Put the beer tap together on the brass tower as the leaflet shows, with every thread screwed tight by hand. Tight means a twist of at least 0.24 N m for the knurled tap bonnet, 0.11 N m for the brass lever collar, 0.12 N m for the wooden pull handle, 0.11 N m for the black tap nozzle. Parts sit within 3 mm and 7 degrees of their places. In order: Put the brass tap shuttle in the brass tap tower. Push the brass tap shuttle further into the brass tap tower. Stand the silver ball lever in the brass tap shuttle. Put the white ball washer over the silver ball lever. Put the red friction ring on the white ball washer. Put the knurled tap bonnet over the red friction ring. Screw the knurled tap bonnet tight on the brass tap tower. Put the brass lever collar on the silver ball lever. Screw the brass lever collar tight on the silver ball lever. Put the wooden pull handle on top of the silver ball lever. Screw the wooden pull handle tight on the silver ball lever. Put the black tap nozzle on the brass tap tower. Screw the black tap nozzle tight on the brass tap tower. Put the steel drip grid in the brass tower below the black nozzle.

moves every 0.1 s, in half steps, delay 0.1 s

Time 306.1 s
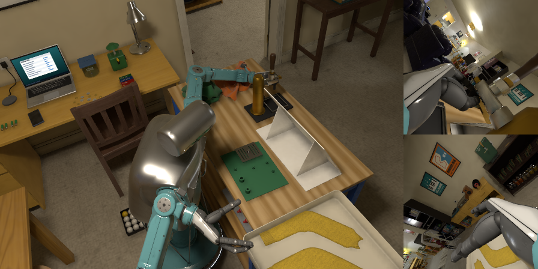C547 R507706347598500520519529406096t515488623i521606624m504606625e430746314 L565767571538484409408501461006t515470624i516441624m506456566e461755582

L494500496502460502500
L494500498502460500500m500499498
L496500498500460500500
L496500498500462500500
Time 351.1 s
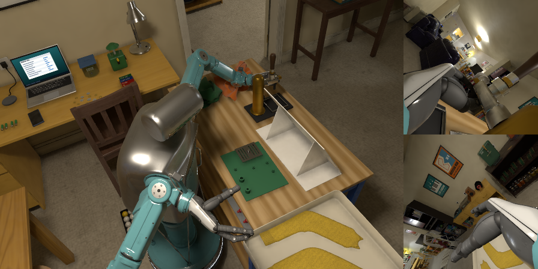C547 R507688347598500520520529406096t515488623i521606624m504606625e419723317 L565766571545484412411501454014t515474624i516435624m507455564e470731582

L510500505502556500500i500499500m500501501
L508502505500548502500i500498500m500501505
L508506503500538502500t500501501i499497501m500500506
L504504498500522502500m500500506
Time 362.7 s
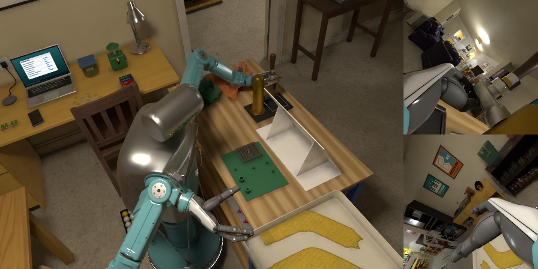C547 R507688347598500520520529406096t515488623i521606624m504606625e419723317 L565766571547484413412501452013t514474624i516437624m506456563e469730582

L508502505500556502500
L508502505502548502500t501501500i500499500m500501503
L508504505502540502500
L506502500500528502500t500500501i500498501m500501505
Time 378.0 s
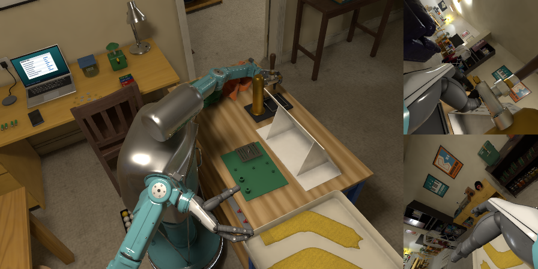C547 R507688347598500520519529406096t515488623i521606624m504606625e419723317 L566767571503485401400500497016t515475624i515431625m507457572e490755573

Lt500491501i500506500
Lt500500501i501505500
L502500500500498502500t501500500i500501500
L502500500500494502500t501492497i501508497m500499499
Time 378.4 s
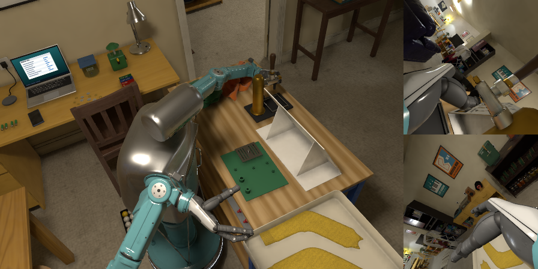C547 R507688347598500520520529406096t515488623i521606624m504606625e419723317 L565767571503485401400500497009t515472625i515438625m507457574e490755573

L498500500500490500500t502482494i503516494m500500497
L496500500500480498500t503472490i505524490
L496498500500470498500t503473490i504523490m500500497
L492498499500456500500t503472489i505523489m500500497
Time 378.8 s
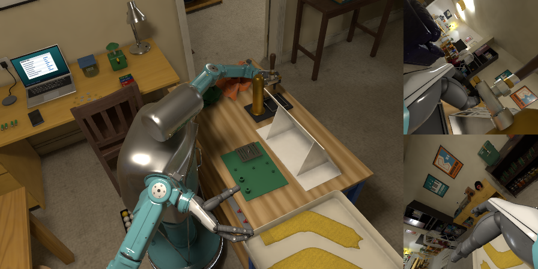C547 R507688347598500520520529406096t515488623i521606624m504606625e419723317 L565767571513484402401500486006t515470624i516442624m507457571e483751577

L490498497500448500500m500500497
Re498500500 L490498495500444500500m500500497e457414511
L492500495500446500500m500500497e464440505
L494500496500454500500e472460502
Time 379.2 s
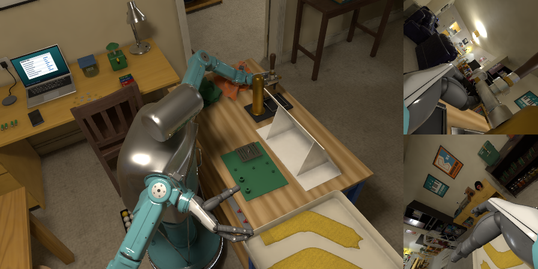C547 R507688347598500520520529406096t515488623i521606624m504606625e419723317 L565767571549485414413500451005t515469624i516441624m507456568e471733582

L494500496500466500500t503474490i505523490m500500497
L498500498500482500500
Lt502475491i504522490m500500497
hold
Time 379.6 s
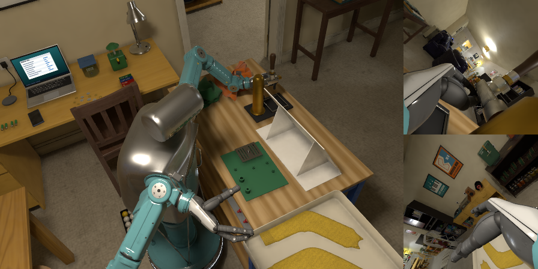C547 R507688347598500520520529406096t515488623i521606624m504606625e419723317 L565767571565485426425500434005t515469624i516441625m507456565e467727582

L502500500498500500500t502477491m500499498
hold
Lt501478492i500522490
Lt500489497i499511496
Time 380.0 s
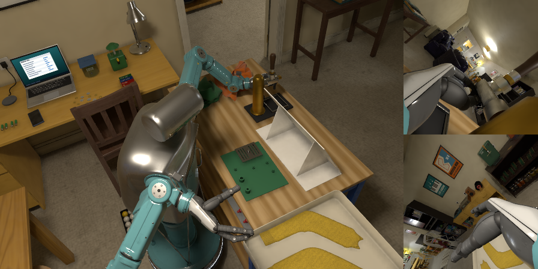C547 R507688347598500520520529406096t515488623i521606624m504606625e419723317 L565768571566485426425499434006t517469624i520441625m507455563e467727582

Lt501500500i501500500m500501501
L502500500502504500500t502501500i504499500
L502498500500510500500t501501500i502498500
L506498502500528498500t500501500i501498500
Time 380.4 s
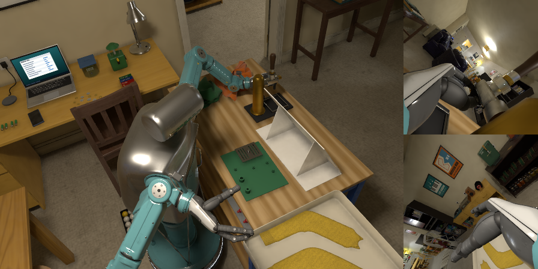C547 R507688347598500520520529406096t515488623i521606624m504606625e419723317 L565767571564485425424500435009t516472624i519440625m507456563e467727582

L510498503500552498500t500502500i501497500
L512500505500564500500t500505500i499493501m500500504
L508502505500554502500t499504500i497492501m500500506
L506502502500540502500t499504500m500501507
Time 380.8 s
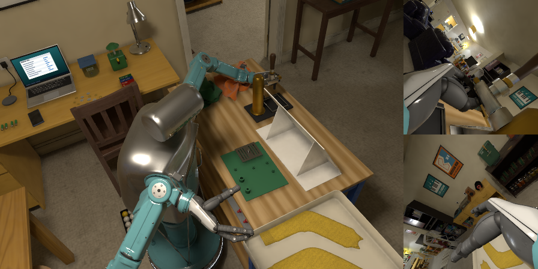C547 R507688347598500520520529406096t515488623i521606624m504606625e419723317 L566767571533484407406501467015t516475624i520434625m507457565e473736582

L506502502500534500500t499501500i496498500m499500506
L506504502500534500500t500499500m499500505
L506504500500530502500
L504502498500518502500t500499500
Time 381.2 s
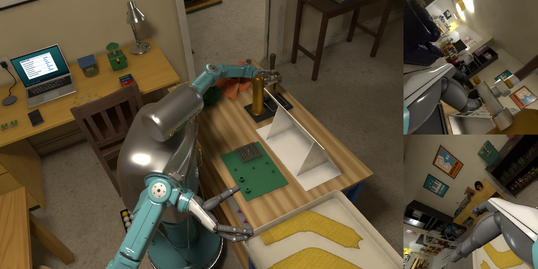C547 R507688347598500520520529406096t515488623i521606624m504606625e419723317 L566767571508484402400500492018t515477624i515430626m506457573e483751577

hold
hold
hold
Li500502500
Lt500494500i500506500
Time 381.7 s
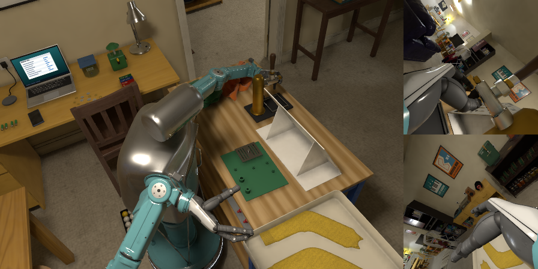C547 R507688347598500520519529406096t515488623i521606624m504606625e419723317 L566767571503484401400500497017t515476624i515430626m506457574e490755573

Lt500489500i500507500
Li500507500
Lt499500500
L502500500500496500500t500495498i501507498e487484509
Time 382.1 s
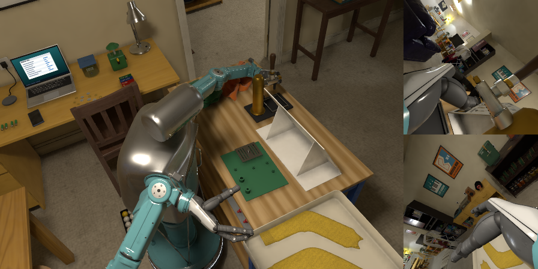C547 R507688347598500520520529406096t515488623i521606624m504606625e419723317 L565767571503484401400500497008t515471625i515437626m506457574e490755573

Re504500498 L500500500500490500500t501487495i502513495m500500497e470474520
L496500502500482500500t502479493i503518492
L496498500500474500500t502476491i503519491m500500497
L494498500500462500500m500500497
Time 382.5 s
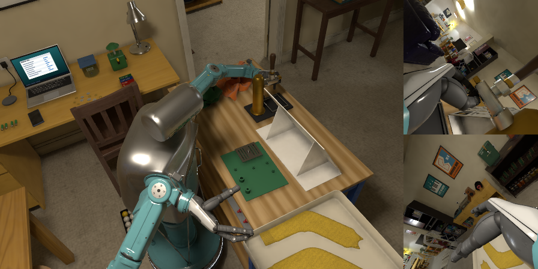C547 R507688347598500520519529406096t515488623i521606624m504606625e419723317 L565767571512484402401500488006t515470624i516442624m506457571e484751577

L492498499500452500500t503475492i504520492m500500497
L490498497502448500500t503475491m500500497
L492500497500450500500m500500497
L494496498500458500500
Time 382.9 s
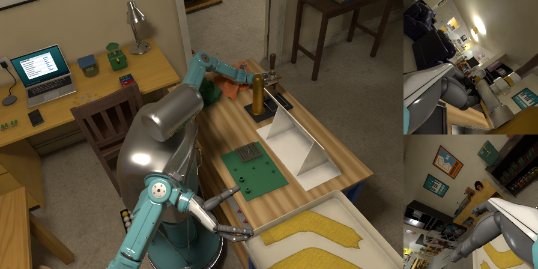C547 R507688347598500520519529406096t515488623i521606624m504606625e419723317 L565768571544485412410500455006t517470624i522441625m506457568e472735582

L494496498500468500500t500476491i497521490m500500497
L498496498500484498500
L500494500t500477492m500500497
L498488500
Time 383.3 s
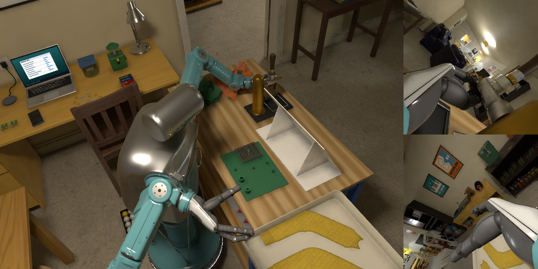C547 R508688347598500520519529406096t515488623i521606624m504606625e419723317 L565769571560486422421498439006t521471624i528443625m506456565e468728582

hold
Lt498474491m500499499
hold
Lt499474491i491520490
hold
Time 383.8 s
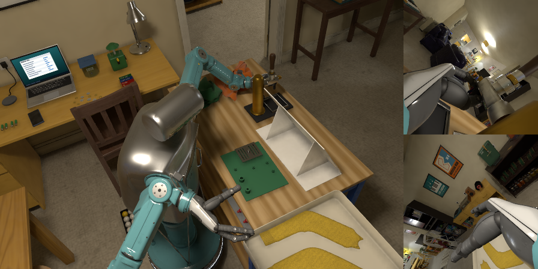C547 R508688347598500520519529406096t515488623i521606624m504606625e419723317 L565769571560486422420497439007t521471625i528443625m506456563e468728582

L498490500t500487497i493511496
L500496500t502501500i503501500
L500500500t503502500i505500500
L500502500t503502500
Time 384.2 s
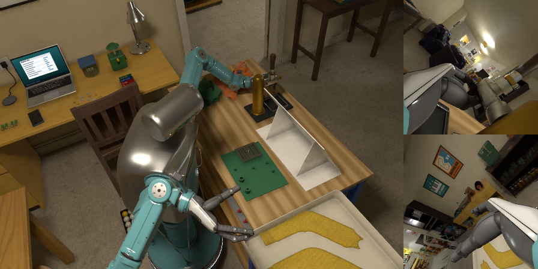C547 R507688347598500520520529406096t515488623i521606624m504606625e419723317 L565768571560485421420499439008t519472625i525442625m506455563e468728583

L500498500500504498500t501502500i503499500
L500496500500512498500t499503500i502497500m500500501
L504492500500526498500t496504500i497490501m500501505
L506490500500544498500t496503500i494488501m500501506
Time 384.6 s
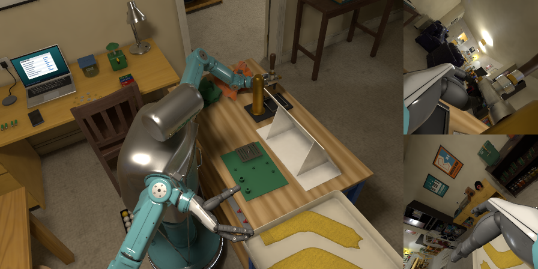C547 R508688347598500520520529406096t515488623i521606624m504606625e419723317 L565769571555485418417499445012t521475625i528442625m506456563e469730582

L508490503500554498500i494487502
L508502503502554500500i497496500
L510502505500550502500t501500500i500503500
L508504503500540502500
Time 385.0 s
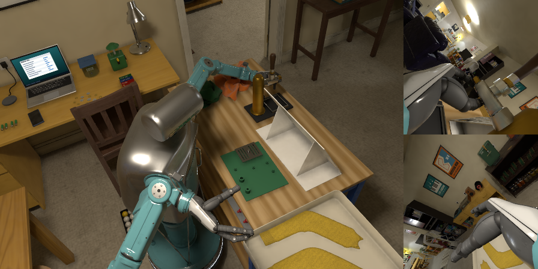C547 R507688347598500520520529406096t515488623i521606624m504606625e419723317 L566767571520484403402501479019t517477625i522430626m506456569e476743581

L504504500500530502500t500499500i499503500m500500501
L502502500500516502500i497500500m500500502
Lt498499500i496498500m500500503
Lm500500504
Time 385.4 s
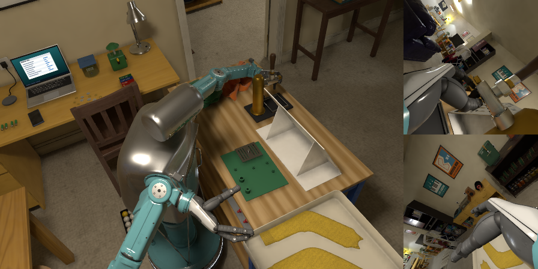C547 R508688347598500520519529406096t515488623i521606624m504606625e419723317 L566767571503484401400499497017t517477625i521433626m506457570e490755573

Li497498500
Lt499498500i496500500m500500503
L500500500t499494500i497505500
Lt499493500m500500501
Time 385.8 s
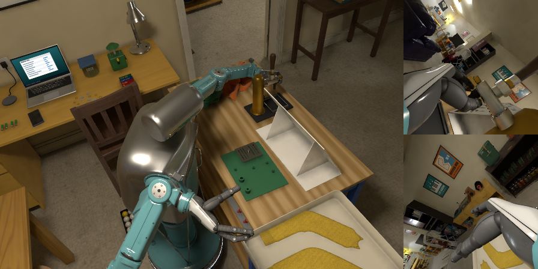C547 R507688347598500520519529406096t515488623i521606624m504606625e419723317 L566767571503484401400499497016t516476625i516431626m506457574e490755573

L500500500t500494500i500507500
Lt500498499i500503499
L500500500500494500500t501493498i501507498m500500498
L500500500500490500500t501485495i502513495m500500497e470474522
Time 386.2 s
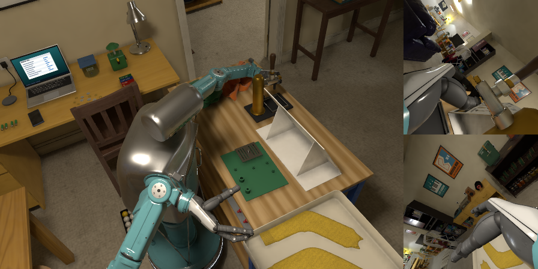C547 R507688347598500520520529406096t515488623i521606624m504606625e419723317 L566767571503484401400500497010t515472625i516438625m506457574e490755573

L496500502502482498500t502478493i503518493m500500497
L496500502500472498500m500500497
L494500500500464500500t502479493m500500497
L492500499500456502500i502516494m500500497
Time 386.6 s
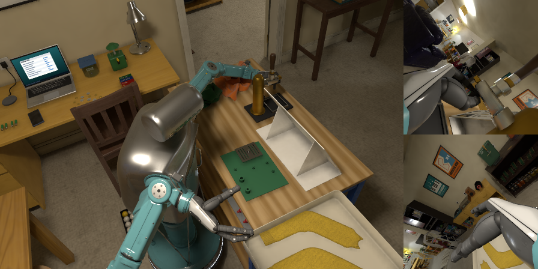C547 R507688347598500520520529406096t515488623i521606624m504606625e419723317 L565767571518484403402501481006t516470624i516441624m506456571e481748579

L492500497500452502500m500500497
L492500497500452500500m500500497
L494500498500456500500
L494500498500462500500i503517493m500500497
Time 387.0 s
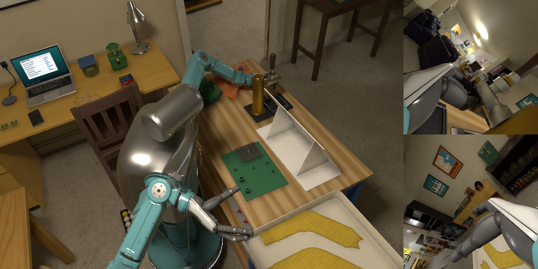C547 R507688347598500520519529406096t515488623i521606624m504606625e419723317 L565767571550484415414500449006t515470624i516441625m506456567e470733582

L496502498502474500500
L498502500502488500500m500500497
L500502500
hold
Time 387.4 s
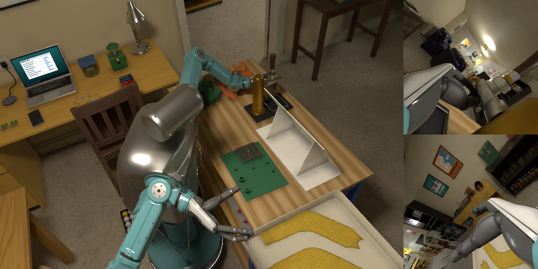C547 R507688347598500520519529406096t515488623i521606624m504606625e419723317 L565767571563485424423500436006t516470624i516441625m506456564e467728583

Lm500499499
L500500500498498500500
L498500498498484500500
L496500496500470500500
L496500496500464500500
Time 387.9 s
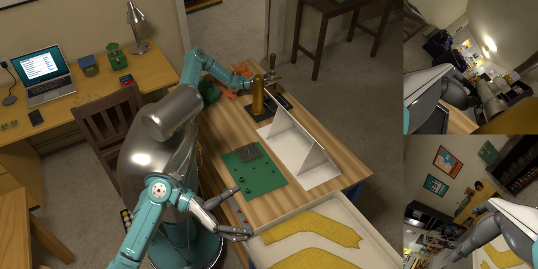C547 R507688347598500520520529406096t515488623i521606624m504606625e419723317 L565767571567484427426500433006t516470624i516441625m506455563e467727583

L496502496500466500500
L498502496500478500500
hold
L500502500
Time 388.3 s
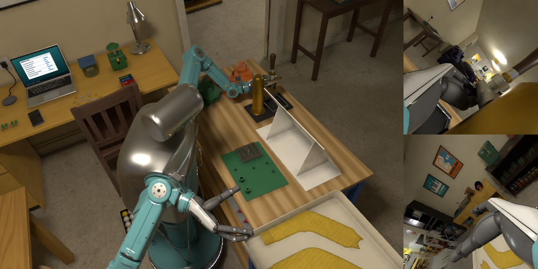C547 R507688347598500520520529406096t515488623i521606624m504606625e419723317 L564767571581484444443500418006t516469624i516441625m506455563e465726583

hold
Lt501482494
Lt500491498i501508498
Lt500501500i500499500
L502502500500506500500
L502500502500510500500t500502500i500499500
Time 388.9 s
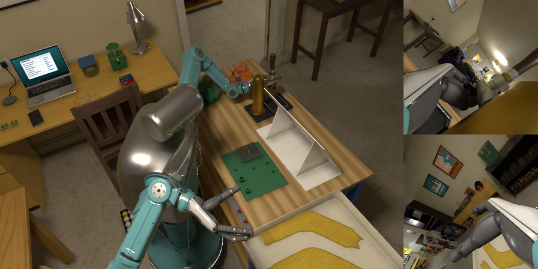C547 R507688347598500520520529406096t515488623i521606624m504606625e419723317 L564767571581484444443500418008t516470624i516439625m506455563e465726583

L506498504500528500500t500502500i500499500
L510498507500554498500t500503500i500497500
L511500509500570498500t500504500i500494500m500500502
L512502507500574500500i500494500m500501507
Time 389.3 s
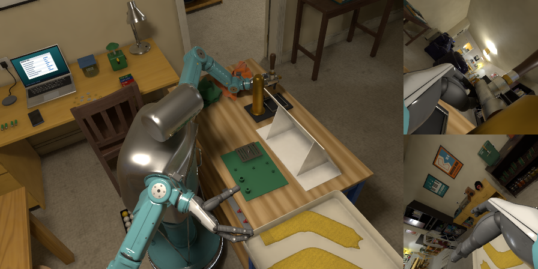C547 R507688347598500520520529406096t515488623i521606624m504606625e419723317 L565767571562483424423501437012t516473624i516437625m506455563e467727583

L510504505502564504500m500501505
L504504502502536504500i499498500m500500506
L500502502i499499500m500499504
hold
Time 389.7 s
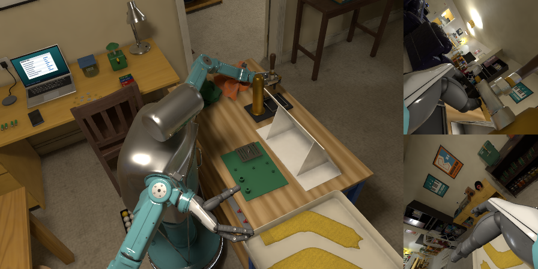C547 R507688347598500520520529406096t515488623i521606624m504606625e419723317 L565768571531485406405500469017t516476624i515432625m506456570e474739582

Lm500500502
Lt499499500m500501503
Lt499494500i500506500
Lt500492500i501508500
Lt501495499i501505499m499500500
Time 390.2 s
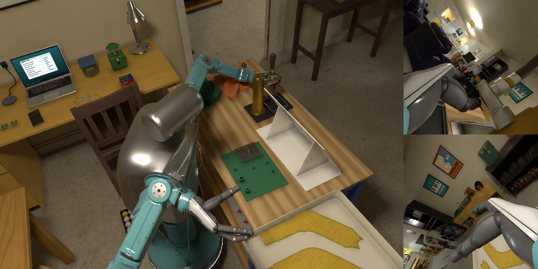C547 R507688347598500520520529406096t515488623i521606624m504606625e419723317 L565768571531485406405500468013t515473624i515433625m507457574e474739582

L500500500500498500500t501488497i502510497m500500497
L500500500500494500500t502482494i502515494
L500500500500490500500t502482494i502514495m500500497
L498500500500482500500t502480494i502515495m500500497
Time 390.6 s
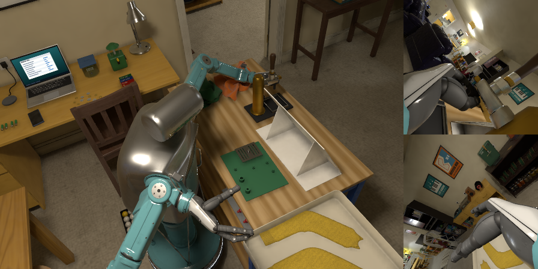C547 R507688347598500520520529406096t515488623i521606624m504606625e419723317 L565768571534485407406500466007t515470624i516440624m506457572e474738582

L496500500500472500500m500500497
L494500500500462500500m500500497
L494500500500456500500m500500497
L494500498500454500500
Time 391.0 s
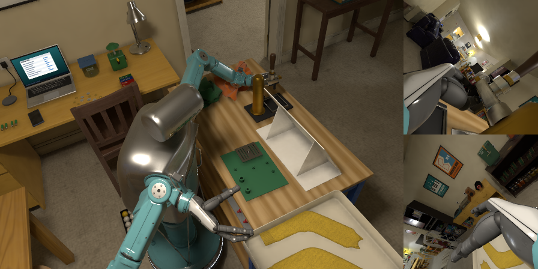C547 R507688347598500520519529406096t515488623i521606624m504606625e419723317 L565767571553484417416500446006t515469624i516439624m506456568e470731582

L494500498500454500500t502482494m500500497
L494500498500456500500
L496500496500462500500t501483494i503516493m500500497
L498502498500474500500
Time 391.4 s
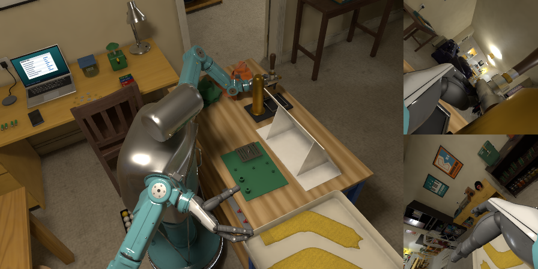C547 R507688347598500520519529406096t515488623i521606624m504606625e419723317 L564767571577484438437500422005t516468623i516439625m507456565e466726582

hold
Lt501485495i503517493m500499499
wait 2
Lt500490497i502512496
L502500504500500500500t500498499i500503499
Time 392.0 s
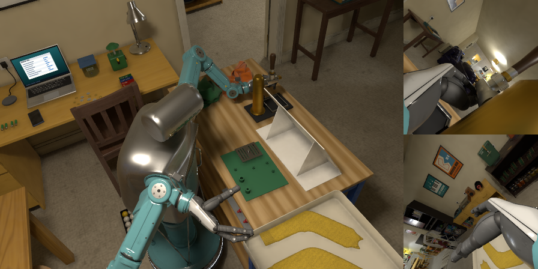C547 R507688347598500520520529406096t515488623i521606624m504606625e419723317 L564768570581484444443500418005t516467623i516438624m507455563e466726583

L502500504500504500500t500501500i500499500
L504500504500514500500t500501500i500498500
L508498507500538500500t500501500i500498500
L511498509500560498500t500501500i500497500
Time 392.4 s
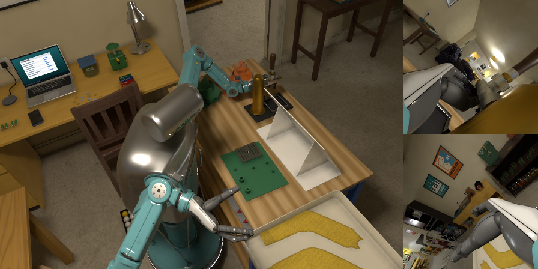C547 R507688347598500520520529406096t515488623i521606624m504606625e419723317 L564767571576484437436500423009t516470623i516437625m507455563e466726583

L511500509500570500500t500501500
L512502507500568502500
L506504504500544504500
Lt501499499
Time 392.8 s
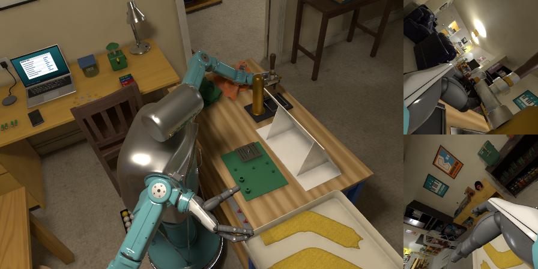C547 R507688347598500520520529406096t515488623i521606624m504606625e419723317 L565767571539484409408500460013t516473624i516434625m507455563e471734582

Lt501498499
L500500500500500500500
hold
hold
Lt499504501i499502501m500501512
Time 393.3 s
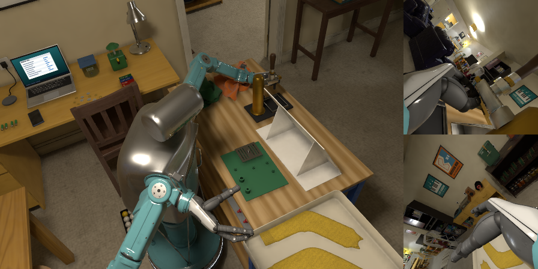C547 R507688347598500520520529406096t515488623i521606624m504606625e419723317 L565768571536485408407499463012t516472623i516434625m507455563e473737582

Li500505501
Lt499497500i500503499m500500509
L500500500500498500500t500486497i501511496m500499500
L498500500500492500500t500499500i500502500m500500501
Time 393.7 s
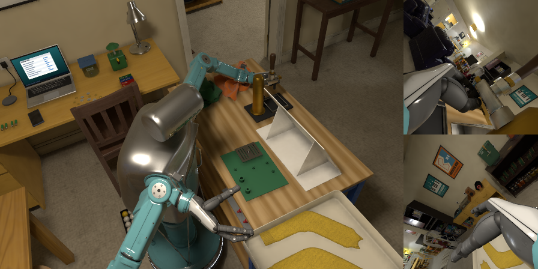C547 R507688347598500520520529406096t515488623i521606624m504606625e419723317 L565768571536485408407499463012t516475624i516438625m507457574e473737582

L498500500500484498500i499496502
L496498498500462498500t500495499i500503499m499500500
L492498493500440498500t501486496i502512495m500500497
L489500491500430500500t502480494i503517493
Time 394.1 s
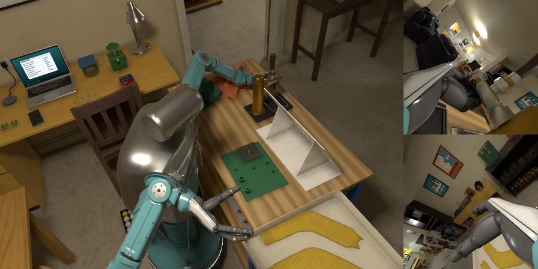C547 R507688347598500520520529406096t515488623i521606624m504606625e419723317 L565767571549484414413501450011t515473624i515438625m507457574e470732582

L491502491500434502500m500500497
L492502495500456502500t502485496i503515495m500500497
L498502498t501484496i503517494m500500497
Lt500489497i502515494m500500497
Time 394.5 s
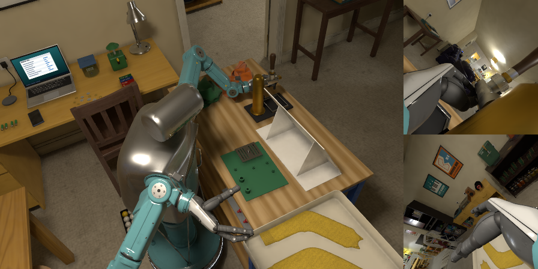C547 R507688347598500520519529406096t515488623i521606624m504606625e419723317 L564767571581484443442500418005t516468623i516439625m506456570e466725582

Lt500491498i502514495m500500497
Lt500488497i502515494m500500497
L500502502500500502500t500494499i501508498m500500499
Lt500499500i499500500m500500502
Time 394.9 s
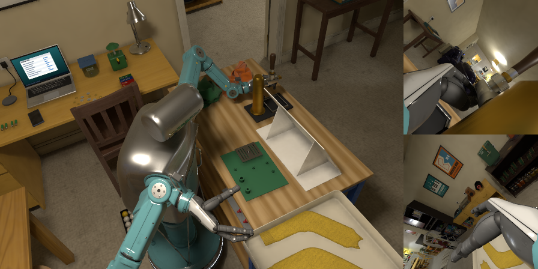C547 R507688347598500520520529406096t515488623i521606624m504606625e419723317 L564767571581484444443500418006t516469623i516439625m507456567e466726582

Lt500501500i500499500m500500502
L502502500t500501500i500498500
Lt500502500i501498500
Lt500502500i500497500
